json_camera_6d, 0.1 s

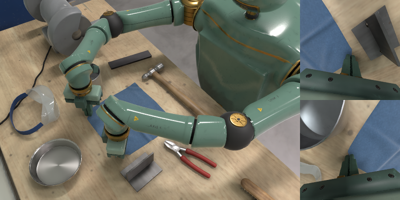R -213 42 913, -1 63 77, 99 9 -6, 2. L -89 163 814, -1 63 78, -11 78 -62, 3. Camera 747, 0 -63 -78
{"right": {"position": [-0.213, 0.042, 0.913], "rotation": [0.106, -0.769, 0.631, 0.994, 0.088, -0.060], "gripper": 0.002}, "left": {"position": [-0.089, 0.163, 0.814], "rotation": [0.994, 0.089, -0.061, -0.108, 0.775, -0.622], "gripper": 0.003}}

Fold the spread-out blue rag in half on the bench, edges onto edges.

{"right": {"position": [-0.213, 0.043, 0.915], "rotation": [0.106, -0.771, 0.628, 0.994, 0.086, -0.062], "gripper": 0.001}, "left": {"position": [-0.089, 0.163, 0.816], "rotation": [0.994, 0.088, -0.063, -0.108, 0.777, -0.620], "gripper": 0.004}}
